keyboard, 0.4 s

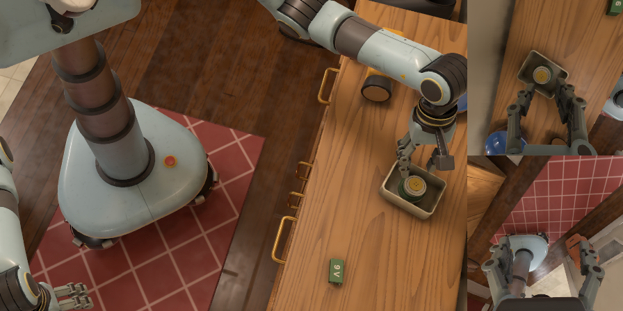R -337 1025 135, -1 100 2, -89 0 -46, 104. L 355 924 396, 8 97 -23, -100 9 3, 37. Camera 1847, 0 91 41, 100 0 0

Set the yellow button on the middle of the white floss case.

L> a49 r30 w41 k9 l11
